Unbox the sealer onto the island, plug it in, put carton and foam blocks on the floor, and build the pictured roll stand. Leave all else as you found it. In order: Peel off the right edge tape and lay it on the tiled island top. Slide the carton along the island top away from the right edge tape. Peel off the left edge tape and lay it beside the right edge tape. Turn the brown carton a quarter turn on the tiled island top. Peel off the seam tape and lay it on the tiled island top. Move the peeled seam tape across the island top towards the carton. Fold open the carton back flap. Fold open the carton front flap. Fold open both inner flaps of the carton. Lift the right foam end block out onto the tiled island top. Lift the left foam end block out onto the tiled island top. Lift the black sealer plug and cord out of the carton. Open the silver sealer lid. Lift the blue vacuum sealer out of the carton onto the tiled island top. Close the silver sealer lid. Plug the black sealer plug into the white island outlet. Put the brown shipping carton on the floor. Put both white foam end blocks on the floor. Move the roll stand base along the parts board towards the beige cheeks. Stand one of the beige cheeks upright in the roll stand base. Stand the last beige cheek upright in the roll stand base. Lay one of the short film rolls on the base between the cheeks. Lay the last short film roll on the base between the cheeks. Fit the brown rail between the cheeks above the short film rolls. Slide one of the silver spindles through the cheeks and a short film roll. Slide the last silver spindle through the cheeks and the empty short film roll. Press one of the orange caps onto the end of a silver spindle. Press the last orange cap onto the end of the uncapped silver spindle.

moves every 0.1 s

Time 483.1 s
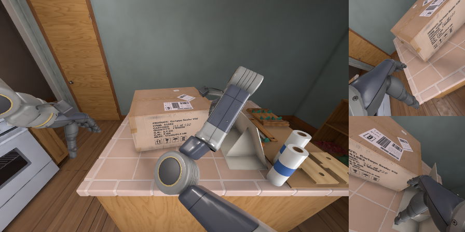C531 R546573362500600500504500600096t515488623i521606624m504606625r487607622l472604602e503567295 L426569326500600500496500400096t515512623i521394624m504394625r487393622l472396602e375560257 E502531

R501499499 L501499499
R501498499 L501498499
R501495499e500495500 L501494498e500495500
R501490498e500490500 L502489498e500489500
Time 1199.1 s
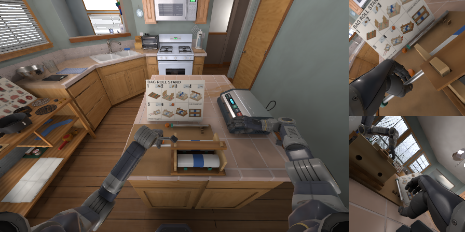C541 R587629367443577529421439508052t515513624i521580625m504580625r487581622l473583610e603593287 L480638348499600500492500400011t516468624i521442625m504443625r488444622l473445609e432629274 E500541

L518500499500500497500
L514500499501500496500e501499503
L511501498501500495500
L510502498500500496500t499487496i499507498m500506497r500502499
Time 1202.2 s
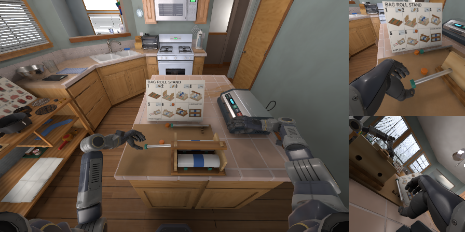C541 R587629367443577529421439508052t515513624i521580625m504580625r487581622l473583610e604593288 L455636347559580499498500400042t515482625i521425625m504425625r488424621l472422609e433635255 E500541

hold
hold
hold
hold
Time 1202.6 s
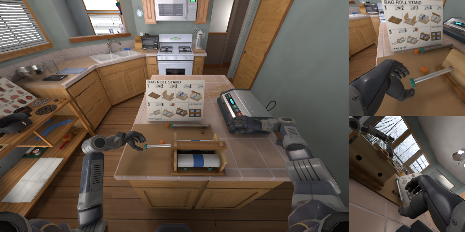C541 R587629367443577529421439508052t515513624i521580625m504580625r487581622l473583610e603593288 L456637347559581499498500400042t515482625i521425625m504425625r488424621l472422609e433635255 E500541

L503503499
L506507499
L506509499
L505508499
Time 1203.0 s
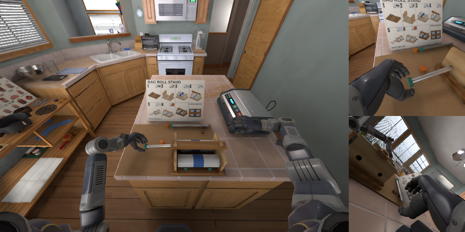C541 R587629367443577529421439508052t515513624i521580625m504580625r487581622l473583610e603593288 L458640347559581499498500400042t515482625i521425625m504425625r488424621l472422609e434635254 E500541

L503505499
hold
hold
Lt500494500i500504500m500504500r500504500l500504500
Lt500486500i500512500m500512500r500511500l500512500
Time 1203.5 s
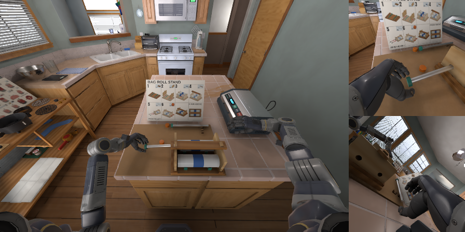C541 R587629367443577529421439508052t515513624i521580625m504580625r487581622l473583610e603593288 L459641347559581499498500400042t515482625i521425625m504425625r488425621l472422609e435636253 E500541

Lt500487500i500512500m500512500r500511500l500512500
Lr500508500l500508500
Lt500495498i500502499m500498499
Lt501489496i500504498m500498499
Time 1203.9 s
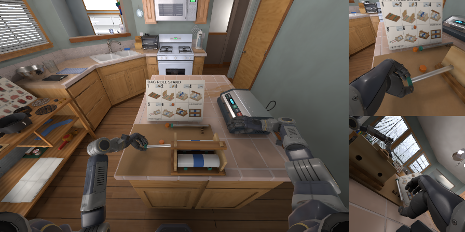C541 R587629367443577529421439508052t515513624i521580625m504580625r487581622l473583610e603593288 L458641348559581499499500400024t515473625i521433626m504435626r488437621l472435609e435636253 E500541

Lt501485495i499507497m500500499
Lt501488496m500502499
Lt501489497i499512497m500505499r500501500l500501500
hold
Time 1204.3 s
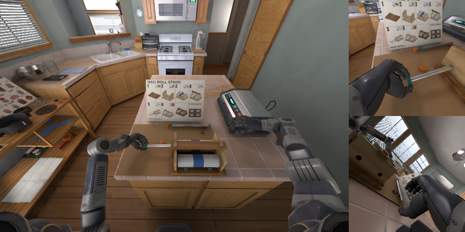C541 R587629367443577529421439508052t515513624i521580625m504580625r487581622l473583610e603593288 L459641347559581499499500400022t515470624i521431625m504434625r488438621l472436609e435636253 E500541

L500499499m500503499
L506497499t500488497
L512496499
L517495499
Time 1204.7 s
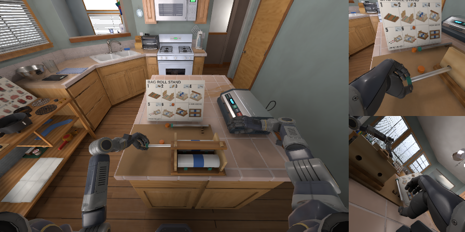C541 R587629367443577529421439508052t515513624i521580625m504580625r487581622l473583610e604593288 L461640348559581499499500400022t515470624i521432625m503435624r488438621l472436609e435636253 E500541

L520494498
L522495498
L524496498
L526497498e499500501
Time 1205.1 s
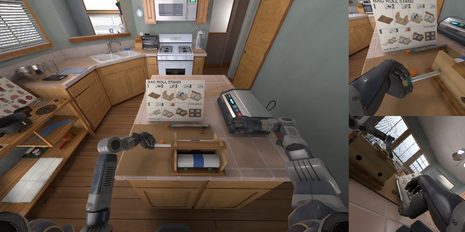C541 R587629367443577529421439508052t515513624i521580625m504580625r487581622l473583610e603593288 L471638347559581499499500400022t515470624i521432625m503435624r488438621l472436609e436636253 E500541

L525499498e499500501
L522499498e500500502
L521499498
L519500498
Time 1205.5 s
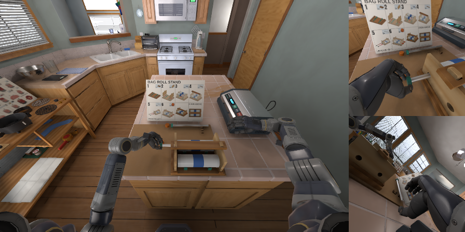C541 R587629367443577529421439508052t515513624i521580625m504580625r487581622l473583610e603593288 L481638347559581499499500400022t515470624i521432625m503435624r488438621l472436609e436636254 E500541

L517500498
L516500498
L513500498
L507500498
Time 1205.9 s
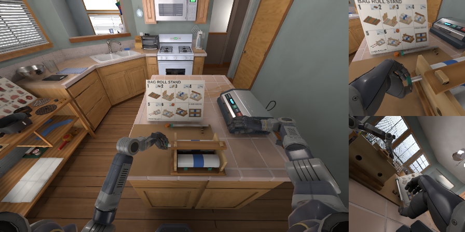C541 R587629367443577529421439508052t515513624i521580625m504580625r487581622l473583610e603593288 L489638347559581499499500400022t515470624i521432625m503435624r488438621l472436609e437636255 E500541

hold
L500500499m501501500
hold
hold
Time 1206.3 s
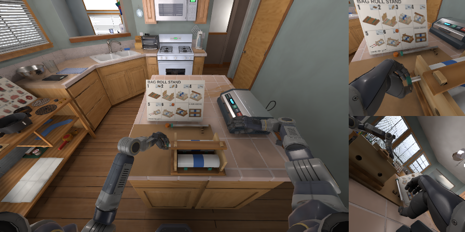C541 R587629367443577529421439508052t515513624i521580625m504580625r487581622l473583610e603593288 L490638347559581499499500400022t515470624i521432625m504435624r488438621l472436609e437636255 E500541

L500500498
L501501497
hold
L500500498500500500500
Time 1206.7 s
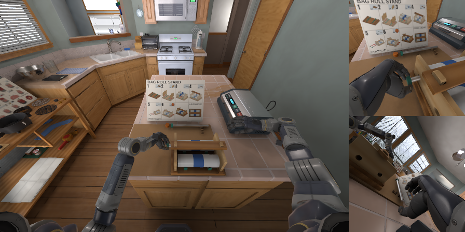C541 R587629367443577529421439508052t515513624i521580625m504580625r487581622l473583610e603593288 L490638346559581499499500400022t515470624i521432626m504435624r488438621l472436609e437636255 E500541

hold
hold
hold
hold
L500500498
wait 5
L502501498
L504501498
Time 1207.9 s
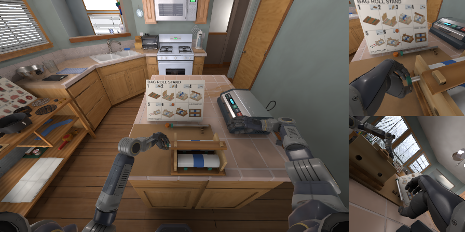C541 R587629367443577529421439508052t515513624i521580625m504580625r487581622l473583610e603593287 L490638346559581500499500400022t515470624i521432626m504435624r488438621l472436609e437636255 E500541

L505500498i500512497m500500501
L506500498
L507501498
L505501498
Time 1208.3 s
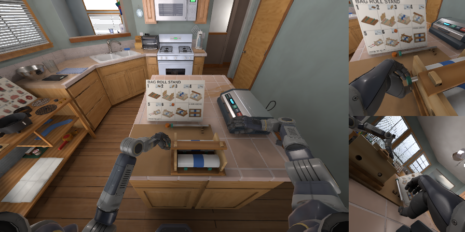C541 R587629367443577529421439508052t515513624i521580625m504580625r487581622l473583610e603593287 L493638346559581500499500400022t515470624i521432626m504434625r488438621l472436609e438636255 E500541

L503500498
hold
hold
hold
L503501498
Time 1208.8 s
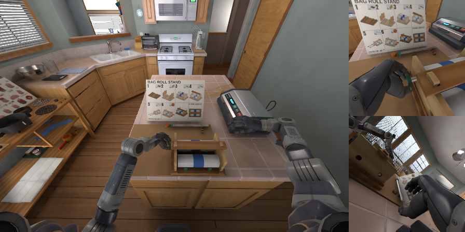C541 R587629367443577529421439508052t515513624i521580625m504580625r487581622l473583610e603593287 L493638346559581500499500400022t515470624i521431626m504434625r488438621l472436609e438636256 E500541

L507501498
L508500498
L508500499t500492498i499509498m500502500
Lt500497499i500503499m500501500
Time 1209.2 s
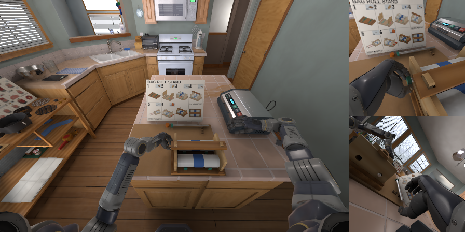C541 R587629367443577529421439508052t515513624i521580625m504580625r487581622l473583610e603593287 L496638346559581500499500400022t515470624i521431626m504434625r488438621l472436609e438635257 E500541

Lt500501500i500499500m500499500r500499500l500499500
L501501498t500502500i500498500m500497500r500497500l500497500
Lt500503500i500497500m500496500r500496500l500496500
Lt500504500i500496500m500495500r500495500l500495500
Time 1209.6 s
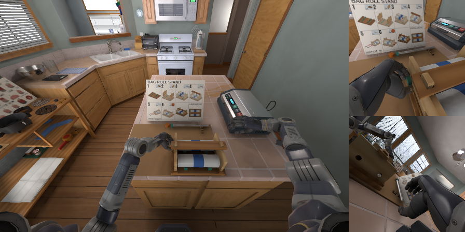C541 R587629367443577529421439508052t515513624i521580625m504580625r487581622l473583610e604593288 L496638346559581499499500400027t515473624i521429625m503431625r488435621l472434609e438635257 E500541

Lt500509500i500492500m500492500r500489500l500488500
Li500492500m500495500
Li501492500
hold
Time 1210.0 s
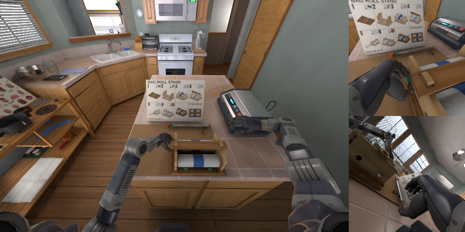C541 R587629367443577529421439508052t515513624i521580625m504580625r487581622l473583610e603593288 L497638346559581499499500400042t515481624i520423625m503425625r488425621l472422609e438635257 E500541

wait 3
Li501498500
L499498500
L493494500i501499500
L486488501t500496501i501503501m501504500r500504500l500504500
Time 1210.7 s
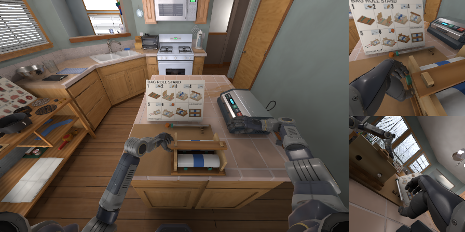C541 R587629367443577529421439508052t515513624i521580625m504580625r487581622l473583610e603593288 L496638346559581499499500400044t515482624i521420625m503425625r488425621l472422609e437635257 E500541

L479483502t500496500i500511500m501505500r500505500
L478481507501500501500t500495500i499512500m500505500r500505500l500504500
L493481524501500505500t500495500i499506500m500505500r500504500l500505500
L512481540500500508500i500503500
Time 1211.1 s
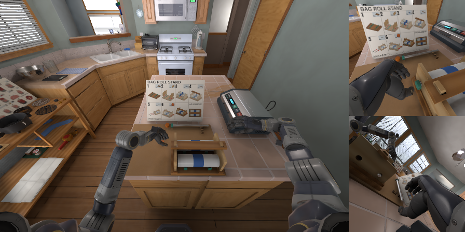C541 R587629367443577529421439508052t515513624i521580625m504580625r487581622l473583610e604593288 L489630352556583500499501400030t515476624i521432625m504431625r488431621l472427609e434633266 E500541

L522482548501500509500t500496499i500502499e493469565
L525485549502499510500t499500500i500501500e502465560
L527487547502499511500t499500500
L529489545502500512500
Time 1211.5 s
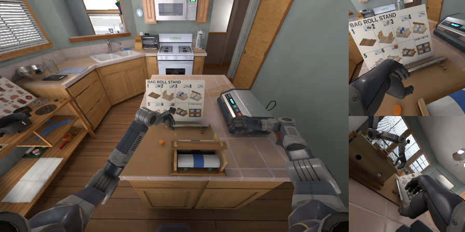C541 R587629367443577529421439508052t515513624i521580625m504580625r487581622l473583610e603593287 L500624373542591501499501400026t515474624i521433625m504433625r488432621l472430609e435617292 E500541

L532494544503500514500
L535500541503499516500
L539509533503499517500
L540517524503499518500
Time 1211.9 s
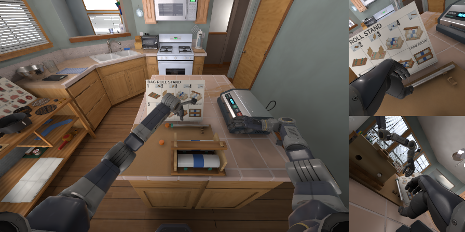C541 R587629367443577529421439508052t515513624i521580625m504580625r487581622l473583610e603593287 L513623390523597503499504400026t515474624i521433625m504433625r488432621l472430609e451599308 E500541

L535521512503499516500
L527521502503500513500
L514515498502500508500
L503505498
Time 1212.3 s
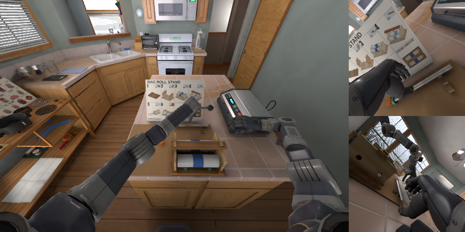C541 R587629367443577529421439508052t515513624i521580625m504580625r487581622l473583610e603594287 L526632395500600506498506400026t515474624i521433625m504433625r488432621l472430609e468590309 E500541

L498501499501500500500
hold
hold
hold
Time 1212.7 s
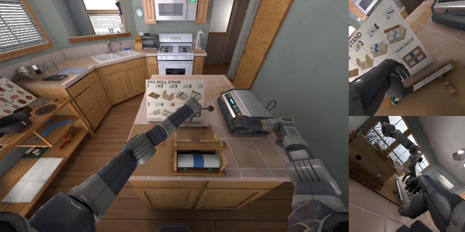C541 R587629367443577529421439508052t515513624i521580625m504580625r487581622l473583610e603594287 L526633395500600507498507400026t515474624i521433625m504433625r488432621l472430609e469590309 E500541

hold
L499499498
hold
hold
L499498498
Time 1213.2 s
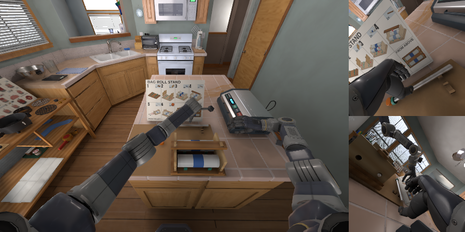C541 R587629367443577529421439508052t515513624i521580625m504580625r487581622l473583610e603594287 L526633395500600507498507400026t515474624i521433625m504433625r488432621l472430609e469590309 E500541

hold
hold
L498499498
L498502498
L498508498
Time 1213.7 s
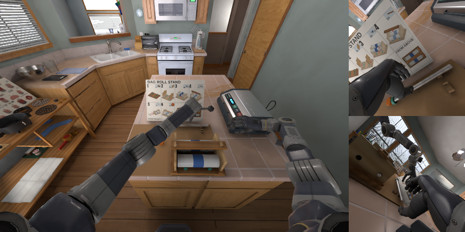C541 R587629367443577529421439508052t515513624i521580625m504580625r487581622l473583610e603594287 L526633395500600507498507400026t515474624i521433625m504433625r488432621l472430609e468590309 E500541

L498514498
L497519497500499500500
L497521497
L498518498
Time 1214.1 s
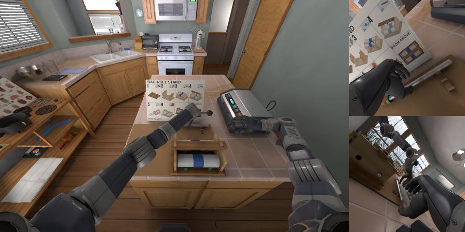C541 R587629367443577529421439508052t515513624i521580625m504580625r487581622l473583610e603594287 L526641394500600507499507400026t515474624i521433625m504433625r488432621l472430609e469593307 E500541

L498515498
L498513498
L498510499
hold
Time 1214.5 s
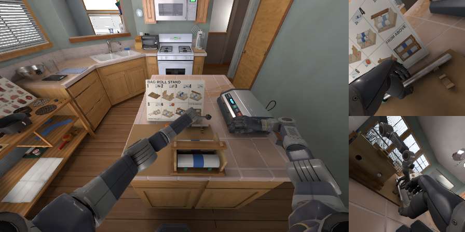C541 R587629367443577529421439508052t515513624i521580625m504580625r487581622l473583610e603594287 L526647394500600507499507400026t515474624i521433625m504433625r488432621l472430609e470594306 E500541

hold
Lt500498500i500503500m500503500r500502500l501503500
Lt500495500i500505500m500505500r500504500l501506500
L499499498i500506500m500505500r500504500
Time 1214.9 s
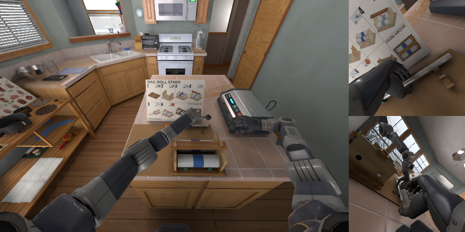C541 R587629367443577529421439508052t515513624i521580625m504580625r487581622l473583610e603594287 L526647394500600507499507400021t515472624i521435626m504436625r488434621l473433609e470594306 E500541

Lt500496500i500506500m500505500r500504500l500506500
Lt500496500i500506500m500505500r500504500l500505500
Lt500496500i500506500m500505500r500504500l500505500
Lt500497499i500503499m500501499r500508500l500505500
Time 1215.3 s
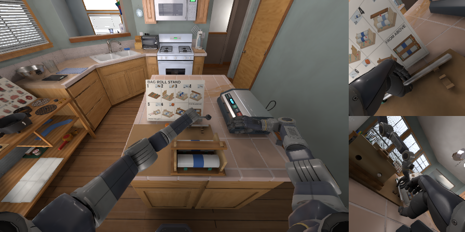C541 R587629367443577529421439508052t515513624i521580625m504580625r487581622l473583610e603594287 L526647394500600507499507400013t515468625i521441626m504440626r488439621l473440609e470594306 E500541

Lt501490496i500505497m500502498
Lt502483494i499508496m500504497r500504499
Lt502481493i499509496
Lt502482494l500501500
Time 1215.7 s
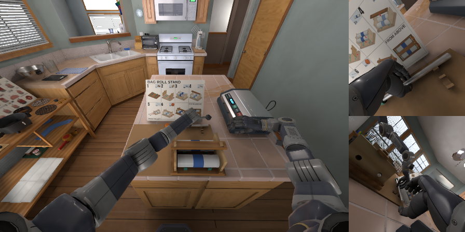C541 R587629367443577529421439508052t515513624i521580625m504580625r487581622l473583610e603594287 L526647394500600507499507400011t515467624i521441625m504441625r488442622l473443609e470594306 E500541

hold
hold
Lr500502499
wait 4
L499490498
L497481498
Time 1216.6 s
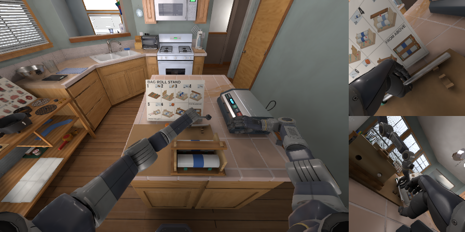C541 R587629367443577529421439508052t515513624i521580625m504580625r487581622l473583610e603594287 L526646394500600507499507400011t515467624i521441625m504441625r487442621l472444609e470594306 E500541

L490474497e488496507
L480472495498500500500
L465478491497500500500t500483494i500511497
L451486488496500500500
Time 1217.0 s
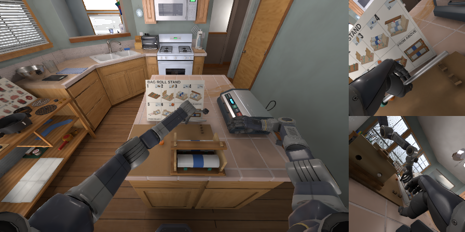C541 R587629367443577529421439508052t515513624i521580625m504580625r487581622l473583610e603594287 L517636392500600505499505400011t516467624i521440625m504441625r487442621l472444609e459596308 E500541

L445492487496500500500
L444495487497500500500
L444498487498500500500e460516489
L444499488
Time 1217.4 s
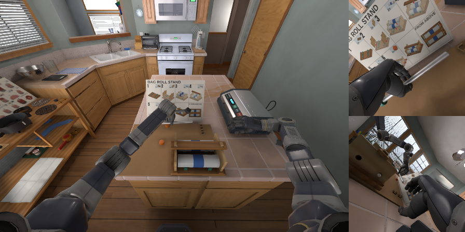C541 R587629367443577529421439508052t515513624i521580625m504580625r487581622l473583610e603594287 L493633387500600501499501400011t515467624i521441626m504441625r487442621l472444609e441605304 E500541

L444499488
L445499487
L446500484
L450500479e473513476
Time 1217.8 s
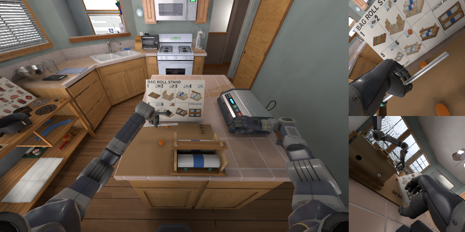C541 R587629367443577529421439508052t515513624i521580625m504580625r487581622l473583610e604593287 L469633381500600501499501400011t515467624i521441626m504441625r487442621l472444609e426612294 E500541

L461501471
L473502463
L485502458t499484494m500503499
L492503455
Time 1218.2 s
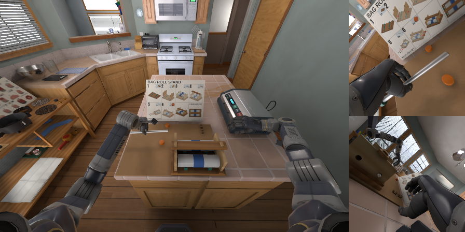C541 R587629367443577529421439508052t515513624i521580625m504580625r487581622l473583610e604593287 L456634366500600501499501400011t515467624i521441626m504441625r487442621l472444609e420621280 E500541

L496503454
L496503455e505518466
L496504455e508517465
L496504455e515517462
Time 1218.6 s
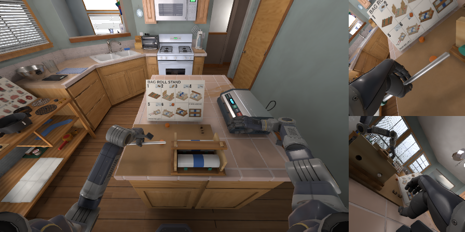C541 R587629367443577529421439508052t515513624i521580625m504580625r487581622l473583610e603593287 L454636349500600501499501400011t515467624i521441626m504441625r487442621l472444609e422630264 E500541

L496504455499500500500e523516459
L497504456
L498503462
L498502472
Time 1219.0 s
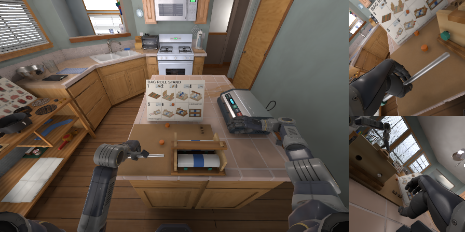C541 R587629367443577529421439508052t515513624i521580625m504580625r487581622l473583610e603593288 L452637329500600501499501400011t515467624i521441626m504441625r487442621l472444609e437637245 E500541

L498501485
L499501495r501503499
hold
L499500499
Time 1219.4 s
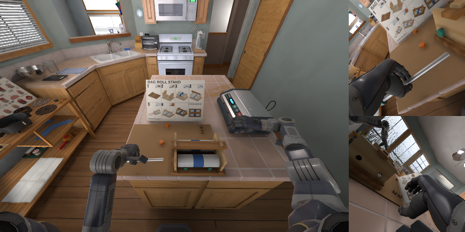C541 R587629367443577529421439508052t515513624i521580625m504580625r487581622l473583610e603593288 L452638325500600500499500400011t515467624i521441626m504441625r488442621l472444609e442637241 E500541

hold
hold
L506500498
L513500499500501501500
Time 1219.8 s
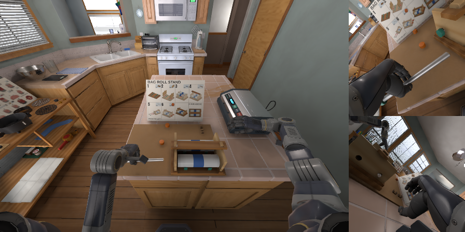C541 R587629367443577529421439508052t515513624i521580625m504580625r487581622l473583610e603593288 L453638325500600500499500400011t515467624i521441626m504441625r488442621l472444609e442637241 E500541

L518500499500502502500
L520500499500503501500
L518500499
L513500498
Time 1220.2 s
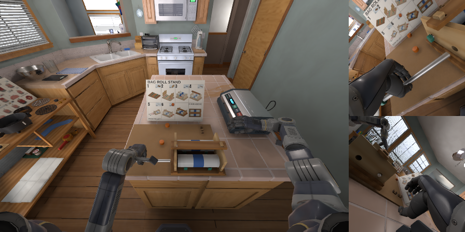C541 R587629367443577529421439508052t515513624i521580625m504580625r487581622l473583610e603593288 L462638325498600500496500400011t515467624i521441626m504441625r488442621l472444609e439637243 E500541

L506500498
hold
L499499499
hold
